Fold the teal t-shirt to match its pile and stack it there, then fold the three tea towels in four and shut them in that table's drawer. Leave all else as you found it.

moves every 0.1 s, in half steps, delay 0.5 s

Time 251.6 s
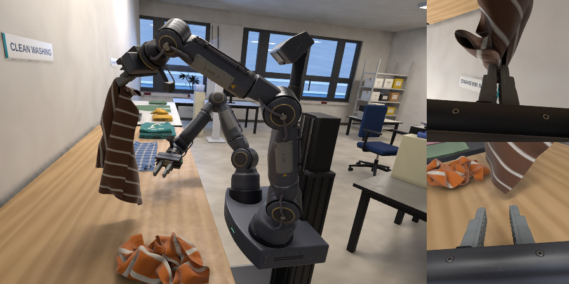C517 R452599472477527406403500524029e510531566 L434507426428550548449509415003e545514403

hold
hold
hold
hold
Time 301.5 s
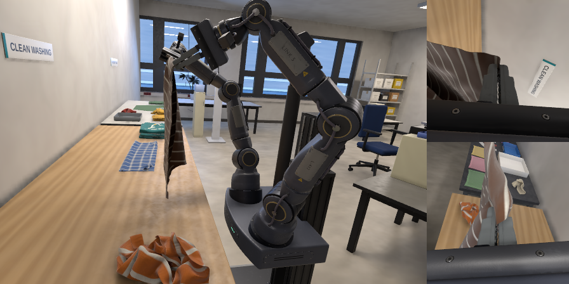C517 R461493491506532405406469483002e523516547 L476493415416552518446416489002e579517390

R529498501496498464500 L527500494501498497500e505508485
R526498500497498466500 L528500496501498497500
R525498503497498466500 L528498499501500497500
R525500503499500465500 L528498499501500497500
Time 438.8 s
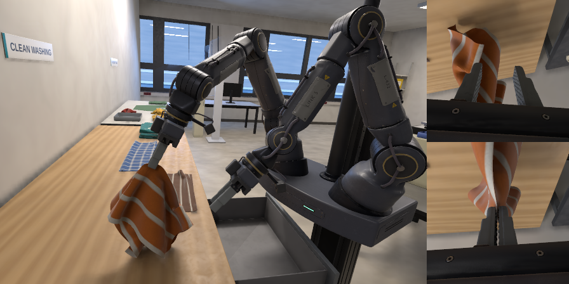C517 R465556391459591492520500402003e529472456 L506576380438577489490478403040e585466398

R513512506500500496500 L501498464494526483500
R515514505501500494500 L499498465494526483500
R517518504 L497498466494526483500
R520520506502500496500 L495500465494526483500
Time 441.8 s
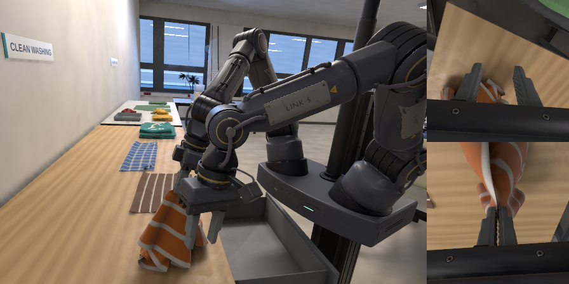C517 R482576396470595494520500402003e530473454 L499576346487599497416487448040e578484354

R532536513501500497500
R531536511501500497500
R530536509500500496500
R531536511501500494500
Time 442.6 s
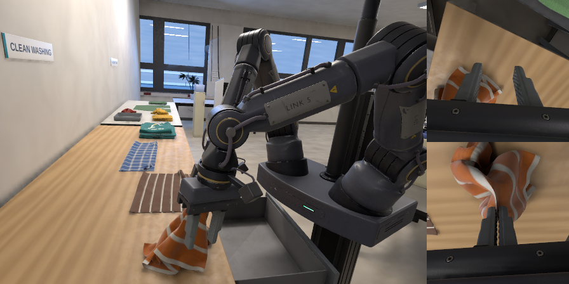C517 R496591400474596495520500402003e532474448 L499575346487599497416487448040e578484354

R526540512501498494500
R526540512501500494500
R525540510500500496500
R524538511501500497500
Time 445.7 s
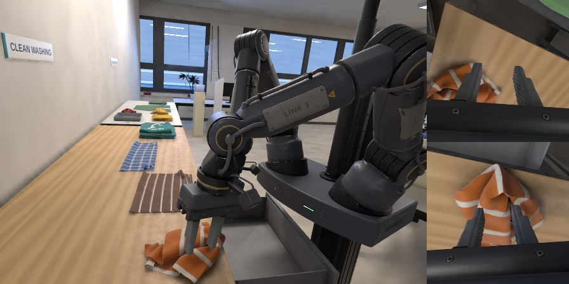C517 R511598405484598493549502413035e530474451 L499579345486599497416487448040e577485354

R483484499506468501500 L503506501
R482486497504468502500 L503506501
R481488496504468502500 L502506499497500499500
R478488495505466504505 L501506497
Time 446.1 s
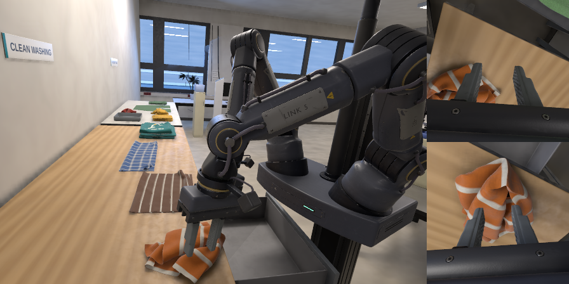C517 R508594405484598492570506429035e527474457 L499580346486599496416486448040e577485354

R473488496504468502500 L501504497
R472490497504468502497 L503504498
R469490496504468502500 L503504498498500501500
R469490496507468503500 L502504499
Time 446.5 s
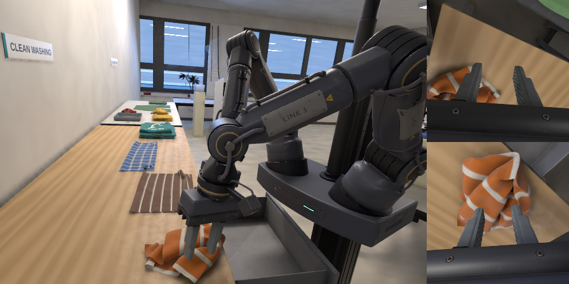C517 R505591404484598492583509445035e524474460 L499582345486599496416485448040e577486354

R468490494507468503507 L502504499
R465492494504468502500 L502504499
R463494495504468502500 L503502498498500501500
R463494495505466504500 L503502498
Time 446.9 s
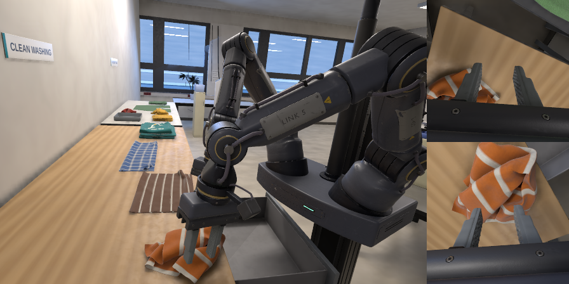C517 R499589403484598492593512466040e521476463 L499583345486599494416485448040e576486354

R462494493505466504500 L501502497
R460494493504468502500 L502502496
R457496492504468502505 L503502498498500501500
R456494490504468502500 L503500498
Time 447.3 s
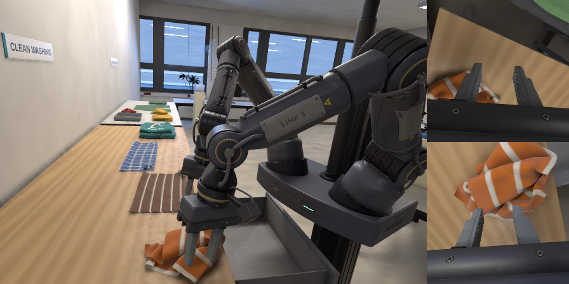C517 R491587402484598492599515492037e516480466 L499584344486599494416484448040e576487354

R454494491505468504497 L503500498497500499500
R451494491505468504500 L502498496
R449498490505468504500 L502500496
R454498491504472502500 L502498496
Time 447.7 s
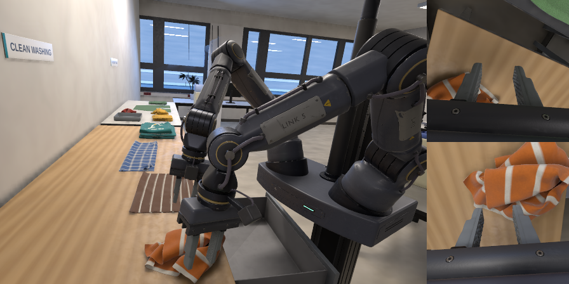C517 R484586400485598491598517514037e512483466 L499585343485599493416484448040e575487354

R466498495503480501500 L503500498498500501500
R480498498501488502500 L503498498
hold
hold
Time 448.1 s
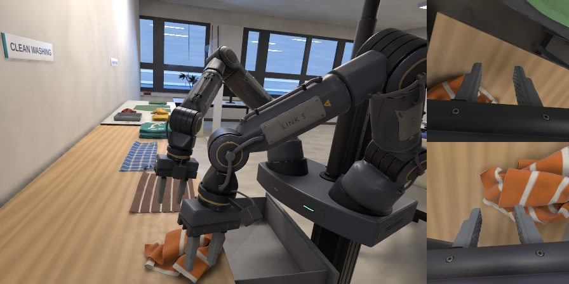C517 R474586398485598491591517537039e508488467 L500585343485599492416483448040e575487354

R501498502500500500500
hold
hold
R503500501 B501502496
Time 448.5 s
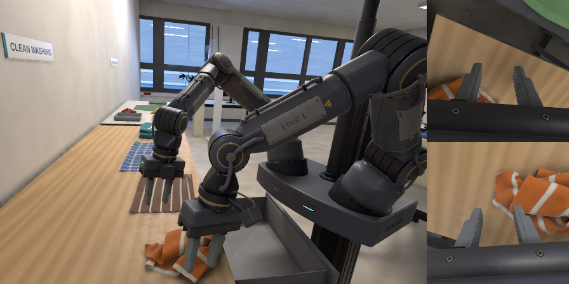C517 R466585397485599491584517551039e505493466 L500586342485598491416483449040e576487354

B502507484
B505514466
B507521450
B509526439
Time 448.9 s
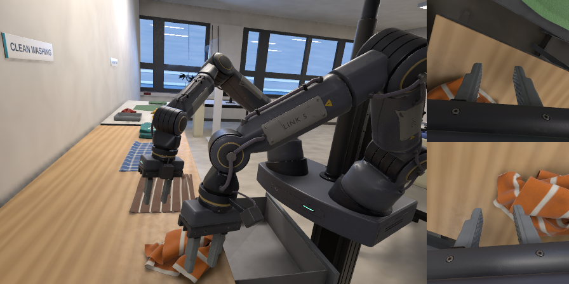C517 R466585397485598491584517552039e505493466 L500585342485598491416482449040e576487354

B510529432
B511529433
B510526439
B508522448
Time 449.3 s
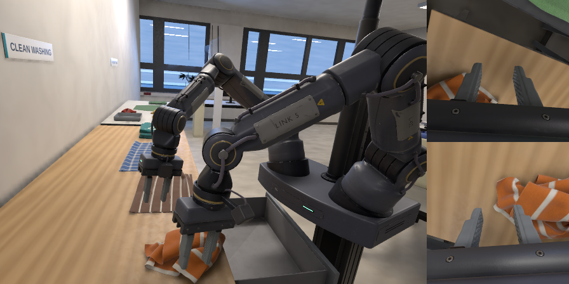C517 R464586403484598492587517546039e508493470 L494585345484598492413482454040e569487352

B505515464
B502508481
hold
hold
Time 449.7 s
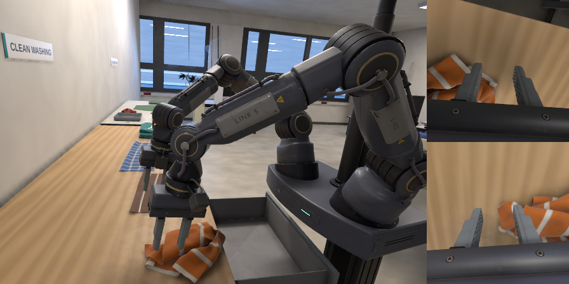C517 R460586417483598495594517531039e514493475 L481585355483598495406483469040e557487350

hold
hold
hold
hold
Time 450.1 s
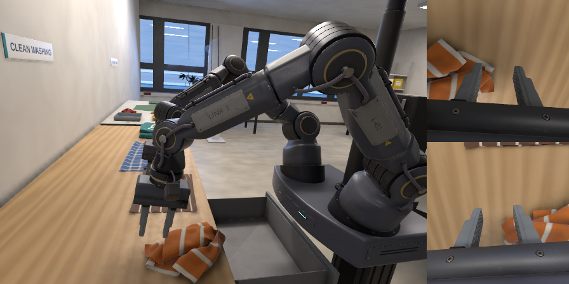C517 R459586427483598497596517520039e519493479 L472585363483598497404483480040e548487349

R503508482499500498500 L501506502502500499500
R503518460500500496503 L499516503503500498500
R502532437497500492500 L497530502505500497500
R503540427496500490500 L496538505507500496500
R507550429496498490495 L497544507506502494500
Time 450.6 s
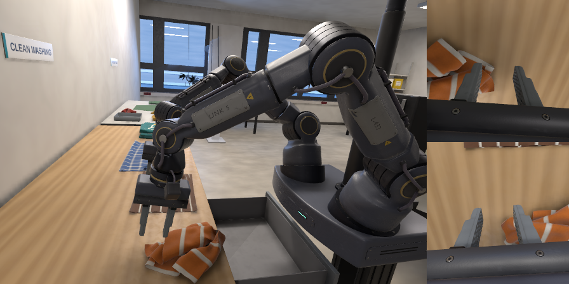C517 R459586427483598497596517520039e519493479 L473585363483598496404482480040e548487349

R510556437496498490494 L496546509506502494500
R508558445496500490500 L496548509507500496500
R507562448496500490504 L496554512507500496500
R508566452 L494558513508500495500
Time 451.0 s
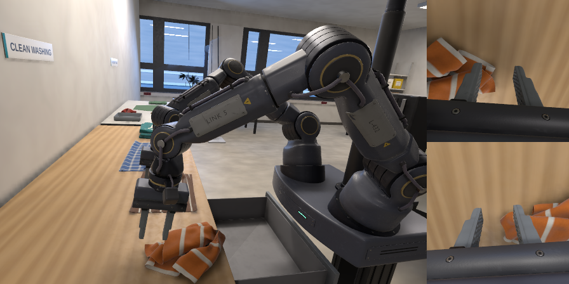C517 R459590418487599495597514520042e514500471 L472590364485599499403485479040e545491348

R509570459 L491560515508500495500
R506556472 L493550512507500496500
R505538485 L496536512
R503518493 L500518507
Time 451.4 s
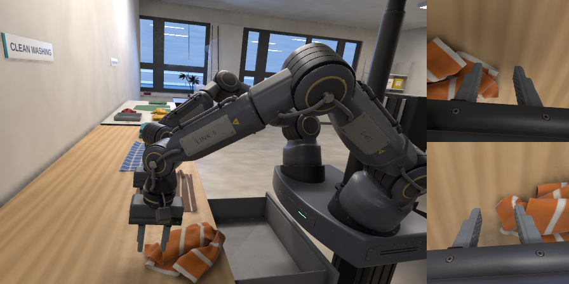C517 R460602405495600493598507520036e510511461 L471600366489599504403490479040e540499348

R503506498
hold
hold
hold
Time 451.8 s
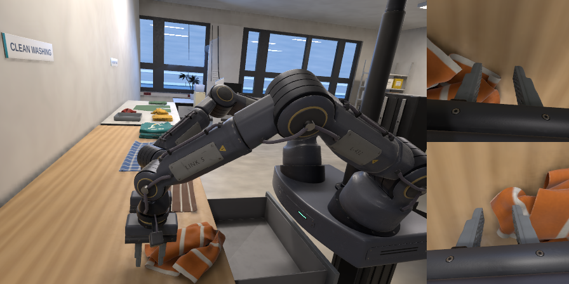C517 R461615398496600493598505521036e509519455 L469611368493599509402494479040e536507347

hold
R499512498502500496500
R495524496503500493500
R498532497504500495500
R498526501
R501520502
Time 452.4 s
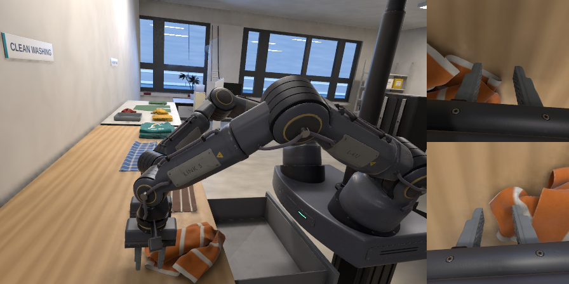C517 R462617397496600493598505521036e508521454 L469613369492599509402494479040e535509348

R501514502
R503510501
R503508501
hold
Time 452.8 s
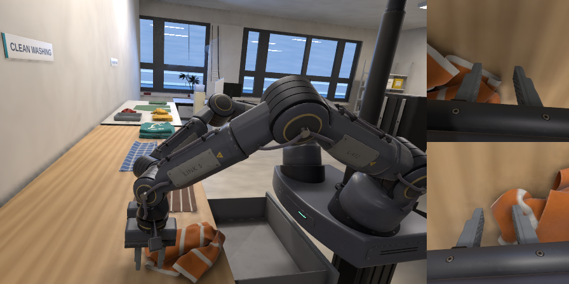C517 R461621396499600494598502521036e508526451 L469613369492599509402494479040e535509348

hold
R504504502500500500495
R507504503500500500491
R509504504
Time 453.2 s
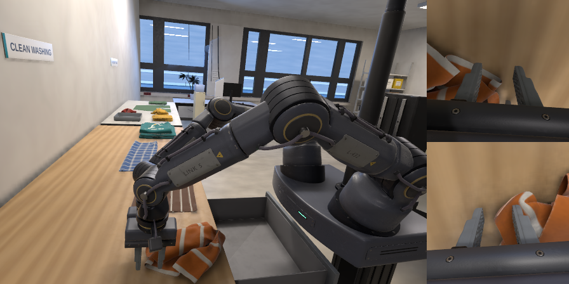C517 R461625396499600495598502521036e508529450 L469613369492599509402494479040e535509348

R508504502498500501494
R508504502
R508504502500500500495
R509504504
R508504502500500500496
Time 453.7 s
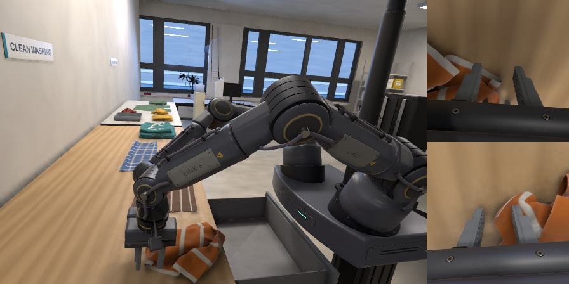C517 R461625396499600495598502521028e508529450 L469613369492599509402494479040e535509348

R509504504
R509504504500500500496
R509504504
R508504502500500500497
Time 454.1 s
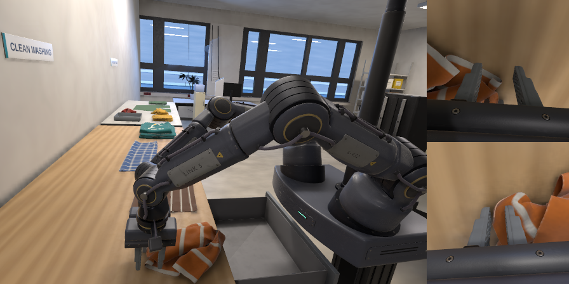C517 R462625396499600495598502520017e508528451 L469613369492599509402494479040e535509348

R508504502
R509504504
hold
hold
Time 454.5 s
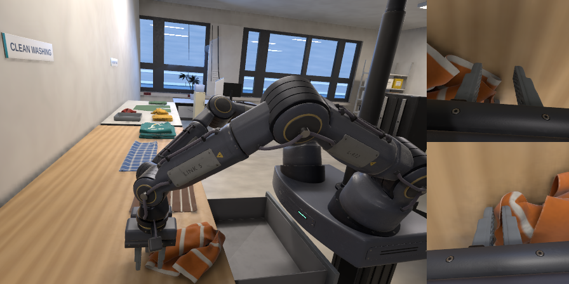C517 R463625396499600495598502520010e508527451 L469613369492599509402494479040e535509348

hold
hold
hold
hold
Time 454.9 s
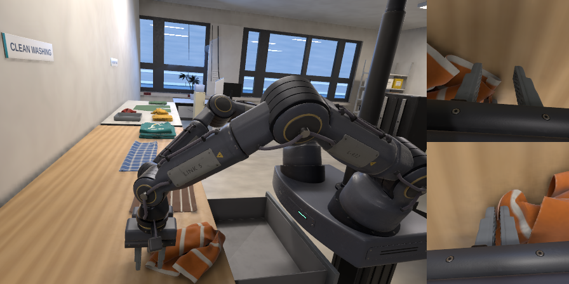C517 R464625397499600495598502520006e508526452 L469613369492599509402494479040e535509348

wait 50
R506502501
R504500502
R504498502
R504496502500500500495
hold
hold
hold
hold
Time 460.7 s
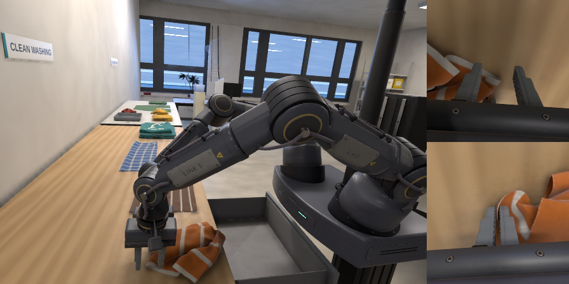C517 R464625397499600495598502520005e508526452 L469613369492599509402494479040e535509348

hold
hold
hold
hold
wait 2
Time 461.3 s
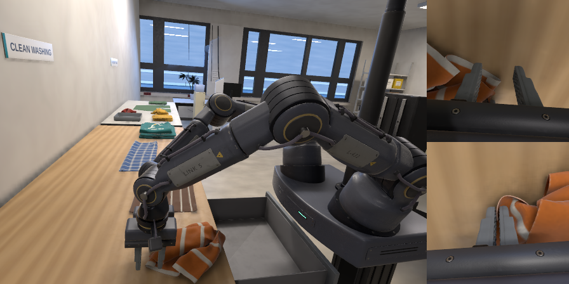C517 R465625397499600495598502520004e508525452 L469613369492599509402494479040e535509348

R501500502
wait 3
R496476505503492501500
R492452510504482500500
R486440511507474500500
R484444515507468500500
R486460516506464501500e496500509
R487478518503462501500e496506517
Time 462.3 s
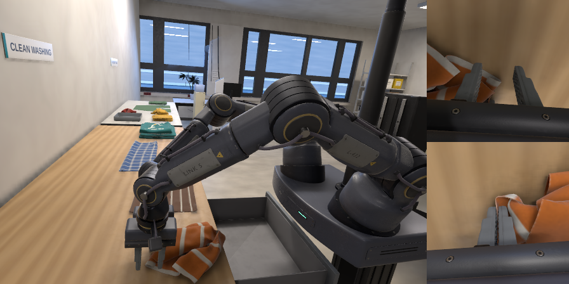C517 R465624397500600495598501521002e508525452 L469613369492599509402494479040e535509348

R490490518500462500500 L502498503
R491490515500462500500
R492492517500462500500 L502498503
R490492518500462500500 L502498503
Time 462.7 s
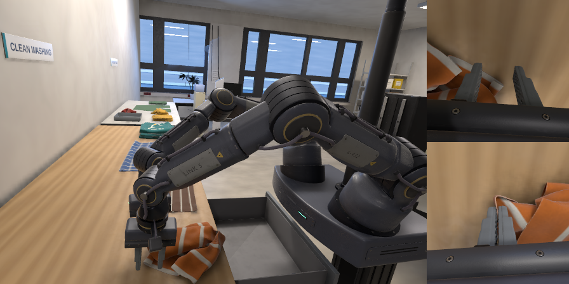C517 R461613399500600499592500540002e509521453 L469613369492599509402494479040e535509348

R493494519500462500500
R493494519500462500500 L500498504
R494494520500462500500 L502498506
R494496520500462500500 L502498506
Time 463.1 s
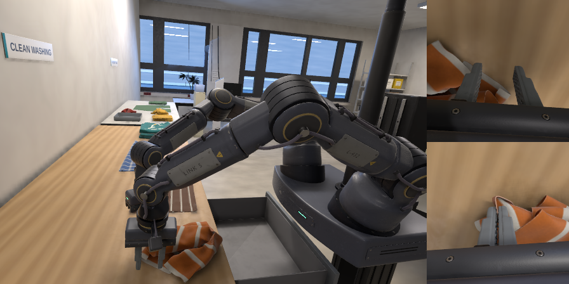C517 R459611403500600500578500563002e508521456 L469613369492599509402494479040e535508348

R496496519500462500500 L502498506
R497498521501462502500 L500498504
R498500523501462502500 L500498504
R500502522500462500500 L502498503
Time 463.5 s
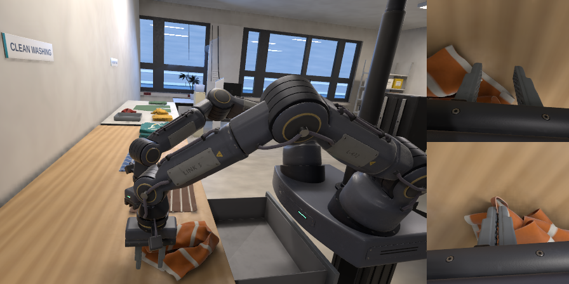C517 R456610407500600500555500584002e507522460 L468613370492599509402494479040e535508348

R500504522500462500500 L502498503
R501508521500462500500 L500500504
R504512521500462500500 L500500504
R503516524500464500500 L502498506
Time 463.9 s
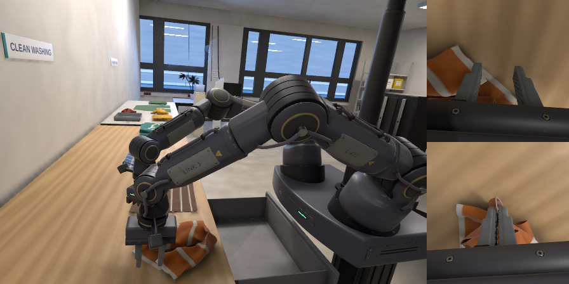C517 R455610411500600500530500595002e507522463 L468613371492599509402494479040e535508349

R503520527500464500500 L502498506
R506526527500462500500 L502498506
R507534533500462500500 L501500509497500499500
R509538537500466500500 L500498512494500499500
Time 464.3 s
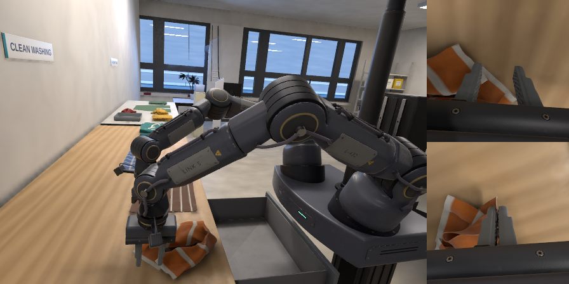C517 R455611415500600500506500600002e506522466 L468613371492599509402494479040e534509349

R508540538500474500500 L500500512494500499500
R507534529500482500500 L500498507494500499500
R504520517e498520511
Re500512507
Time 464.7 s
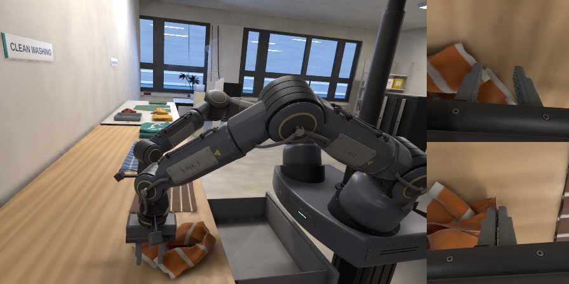C517 R455616420500600500480500598002e506524470 L468613373492599509402494479040e534509350

L503498501498500501500
L503498501
hold
hold
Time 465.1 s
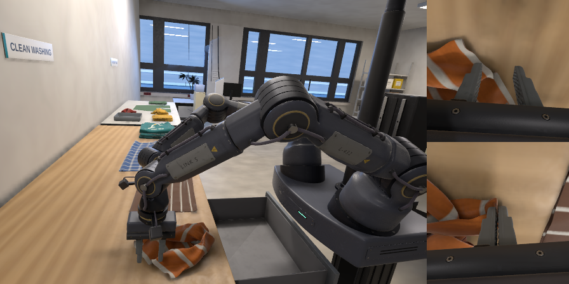C517 R456624427500600500463500593002e505527476 L468613375494600505402495480040e533509353

R502500506500500500514
R499500513500500500530
R497500518
R497500518
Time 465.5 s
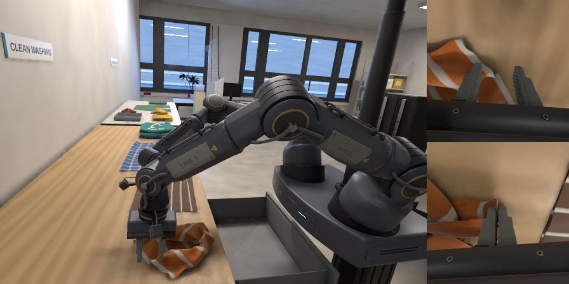C517 R456624427500600500463500593002e505528477 L468613375493600504402494480040e533509354

hold
R500496504
hold
R502492499
R503472501500508500500 L500498500
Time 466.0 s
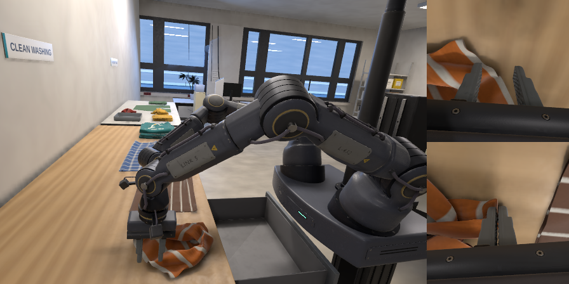C517 R456624429500600500463500593007e505528478 L468613375493600504402494480040e533509354

R503450501498518501500 L499496498
R503448501498528501505 L497494499
R504462500500534500500 L497492499
R504478500502538499500 L496494500503498501500
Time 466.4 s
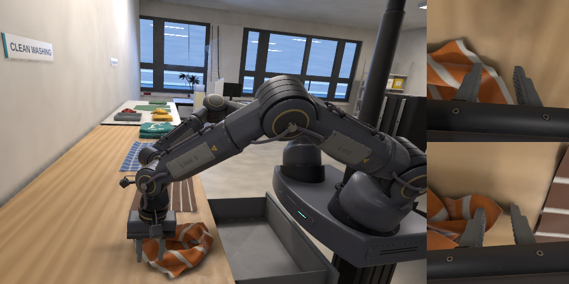C517 R455624431500600500463500593032e505528479 L468613375493600504402494480040e533509354

R502490499500538500497 L496494500
R500494500500540500500 L494494502501498502500
R502494499500538500500 L492492503501498502504
R503494501500538500500 L494492502501496502500
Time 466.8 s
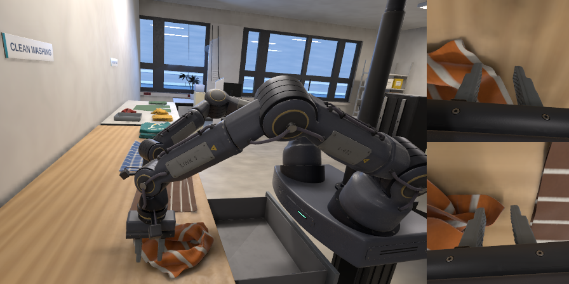C517 R456617431500600500474500597032e506523480 L467613374493600504402494480040e533509354

R503496501500538500500 L497494502
R503498501500540500500 L495494503501498502500
R503498501500540500500 L495492503
R503498501500538500500e499504498 L495492503503498501500
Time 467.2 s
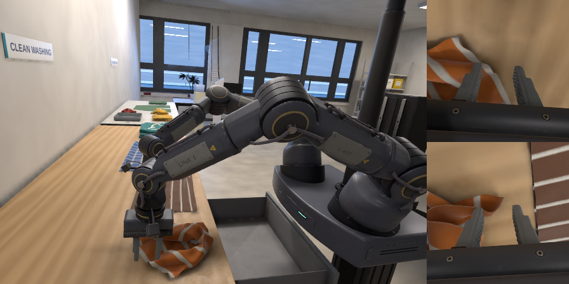C517 R456614431500600500501500600037e507520479 L466612374493600505403494478040e533509354

R503498498500538500504 L493494504
R503498498500538500500 L493496504501498502500
R502498499501538502500 L494494506501498502503
R502498499500540500500 L494492506501496502500
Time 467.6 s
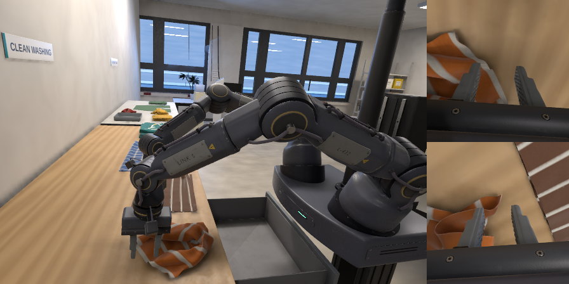C517 R456613431500600500529500596034e507518478 L464610375492600506403493476044e533509354

R502498499500538500504 L496494505
R503498501500538500504 L496496505501498502500
R504496500500538500500 L496496505501498502496
R504496500500538500500 L494496506501498502500
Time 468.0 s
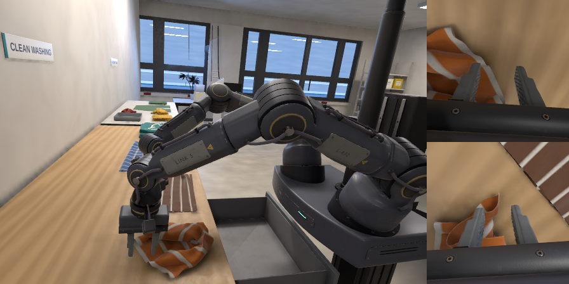C517 R456614431500600500554500584034e507518477 L462610376491599507403493475044e532510355

R503498498500538500500 L494498506503498501500
R502498499500538500500 L496498505503498501507
R503498501500538500503 L497498502501498502500
R503498501500538500500 L496498505501498502500
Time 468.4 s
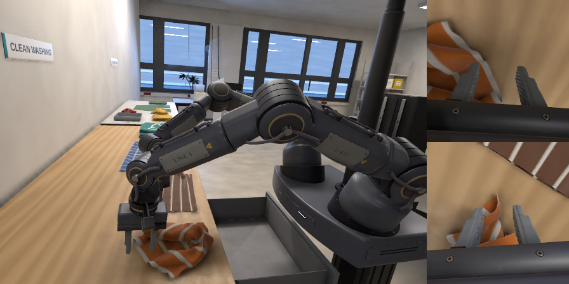C517 R456613430500600500578500563038e508516476 L461609377490599507404493473047e532510355

R502500499500538500495 L496498505501498502500
R502498499500538500500 L496500505501496502500
R502498499500538500500 L495500503
R502498499501538502505 L495498503
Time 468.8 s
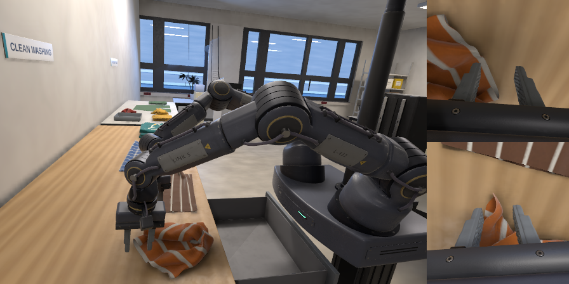C517 R456613430500600500591500542038e508515474 L459608378490599509404493472043e532511356

R503498498501538502500 L496498505503498501500
R503498498500540500500 L497500507
R503500498500540500500 L496500505
R502500499500538500500e498506497 L496500505500498500500
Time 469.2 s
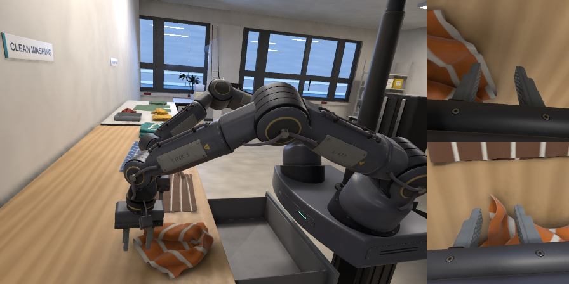C517 R456613430500600500599500516041e508514473 L458608379489599509405492470044e531512356

R502500499500538500500 L496500505500496500500
R502500499500538500500 L497500507
R502500496500538500500 L495500508503498501500
R502500496500538500500 L497500507503498501500
